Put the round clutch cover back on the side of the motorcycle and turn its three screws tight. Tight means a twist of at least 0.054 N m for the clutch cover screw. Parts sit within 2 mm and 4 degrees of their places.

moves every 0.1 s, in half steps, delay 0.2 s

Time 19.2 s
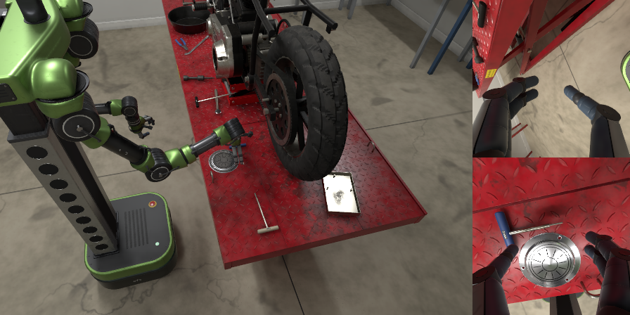C549 R508782500513599500515498401105t500438646i512560647m488560647e428733440 L391792551525577559470564429039t500529645i512472647m488472647e300723510

hold
hold
hold
hold
hold
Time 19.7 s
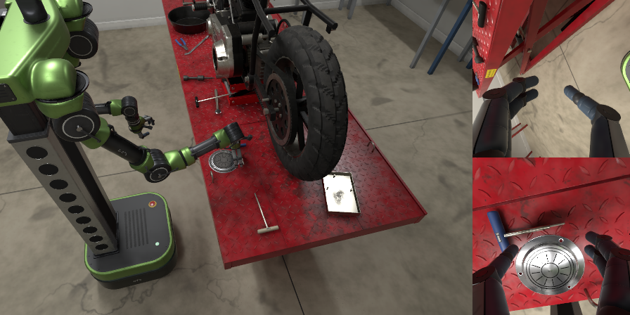C549 R508785500514599500515498401105t500438646i512560647m488560647e428734440 L391792551525577559470564429039t500529645i512472647m488472647e300723510

hold
hold
R498498499
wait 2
R502512501
R505524503
R507530504
R505530503
R502526501
R497524501
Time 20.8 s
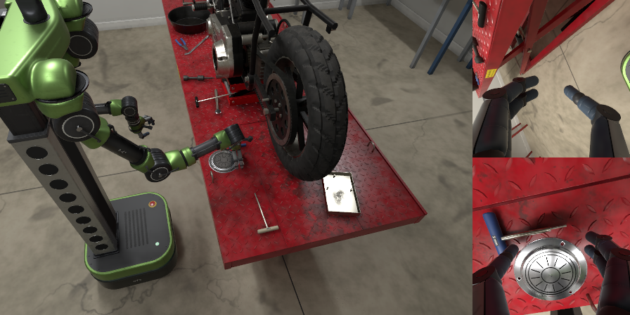C549 R509789500514599500515498401105t500438646i512560647m488560647e428733440 L391792551525577559470564429039t500529645i512472647m488472647e301723510

R486518501
R473510503
R461506504
R454506504
R452506503
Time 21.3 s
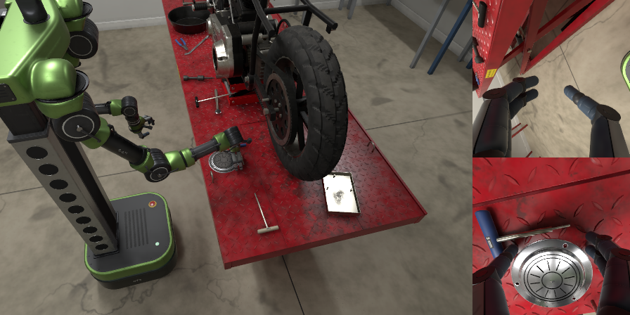C549 R507792501514599500515498401106t500438646i512560647m488562646e428734440 L391792551525577559470564429039t500529645i512472647m488472647e300723510

R448506503m500497501
R448506503
R446506502m500496501
R446506502t500501500
R449504501m500495501
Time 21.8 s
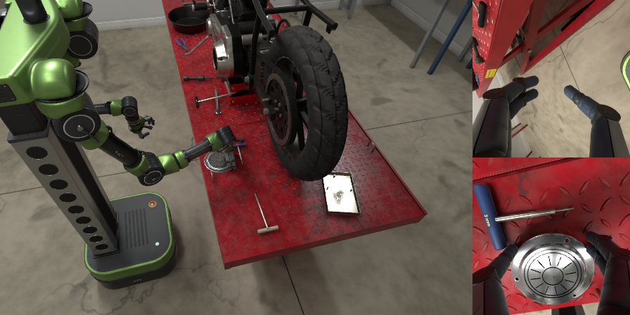C549 R498792502515599501515498401107t500438646i512560647m488563646e420737438 L391792551525577559470564429039t500529645i512472647m488472647e301723510

R449504501m500494501
R448504503
R448504503
R452502503t500502500m500494502
R467500502
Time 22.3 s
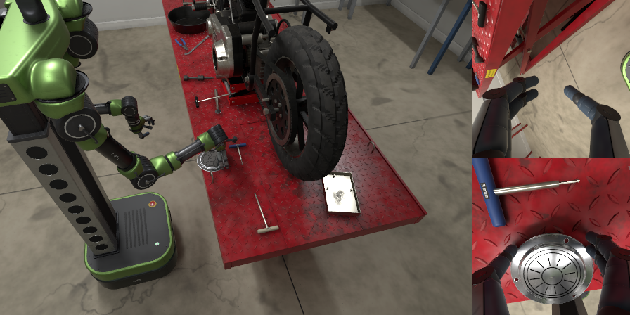C549 R490792503515599500515498401107t500437645i512560647m488562646e415740436 L391792551525577559470564429039t500529645i512472647m488472647e301723510

R483494502m500494502
R499466502501502503500m500493501
R508436502m500494501
R516408504m500497500
R517400503500500500500t500499500m500503499
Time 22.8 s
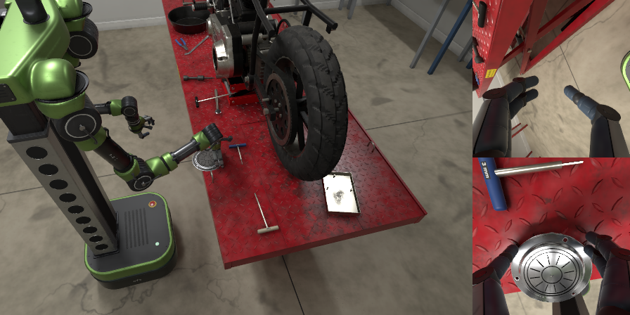C549 R486790503514599500515498401103t500439645i512560647m488557647e411741435 L391792551525577559470564429039t500529645i512472647m488472647e301723510

R512422500m500504499
Rm500504499
hold
R500492500
hold
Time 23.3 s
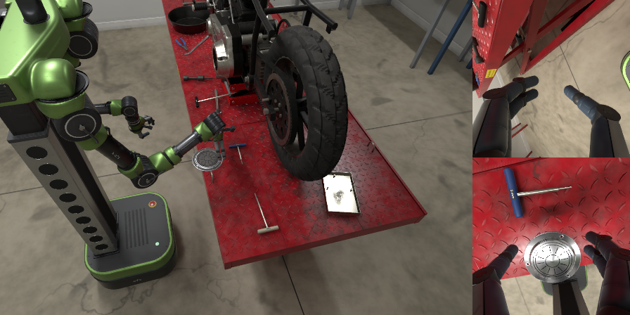C549 R488775504514599500515498401105t500438645i512560647m488560646e415739437 L391792551525577559470564429039t500529645i512472647m488472647e301723510

hold
hold
R498486462 L540522497511508501500
R496472425 L581544495521516503500
R495458394 L620556482530522503500
R495452382 L635552468532524500500
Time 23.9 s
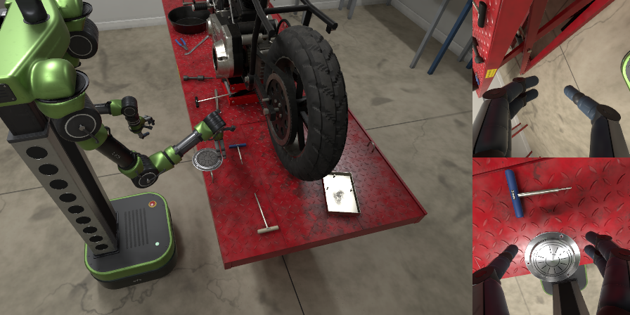C549 R488775503514599500515498401105t500438645i512560647m488560646e415739437 L392792551525576560470565430039t500529645i512472647m488472647e301723511

R495450382 L639540447532526495500
R496448381 L636530429530526492500
R494448380 L627520413527524488500
R494450384 L616512402527524485500
R495464415 L603504390523522483500
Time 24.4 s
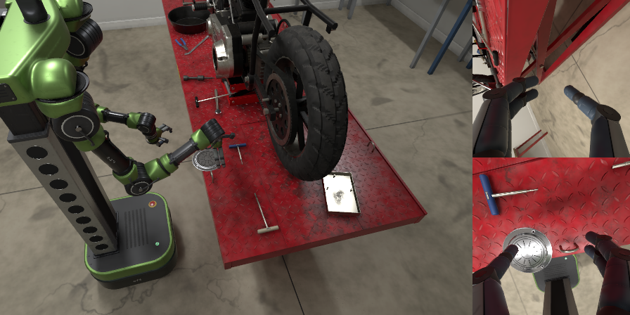C549 R488766483514599501515499401105t500438645i512560647m488560646e411742429 L416801546535563570461577450039t500529645i512472647m488472647e321736532

R497478448 L594496381520522481500
L582492370516522479500
L571490361514522478500
L559486354513522477500
L547482350510522478500
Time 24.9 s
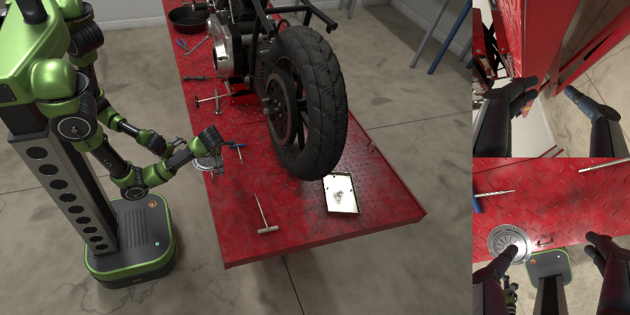C549 R488760467514599501515499401105t500438645i512560647m488560646e409742425 L437802526551547572463588469039t500529645i512472647m488472647e343743535

L535478348508520477500
L527476350506520478500
L526476368505518480500
L526476396503516483500
L521482434502510488500
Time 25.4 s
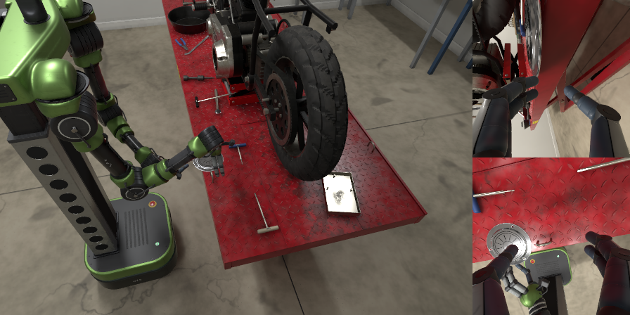C549 R488760467514599500515498401105t500438645i512560647m488560646e409742425 L447799498566533567474594480039t500529645i512472647m488472647e358745526

hold
hold
L500498496498502499500
L500500500
hold
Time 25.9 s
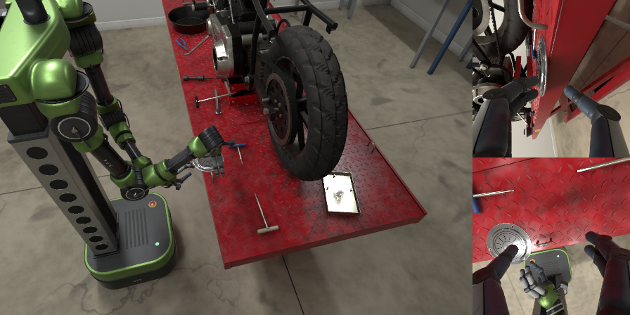C549 R488760467514599500515498401105t500438645i512560647m488560646e409742425 L451796484573526563480597484039t500529645i512472647m488472647e364745519

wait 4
L497498501
hold
L496498500
hold
hold
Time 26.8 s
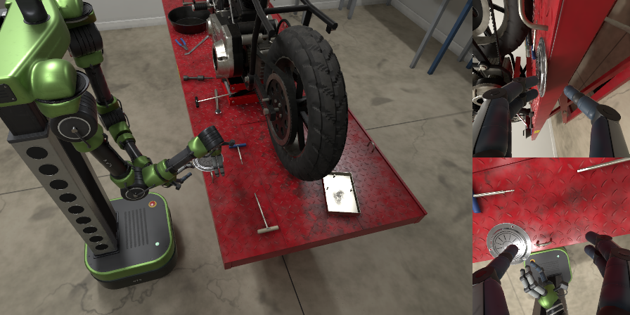C549 R488760467514599500515498401105t500438645i512560647m488560646e409742425 L452796484573526563480596483039t500529645i512472647m488472647e363745519

hold
L512498511
L526498524
L539498533
L542498535
L531498527
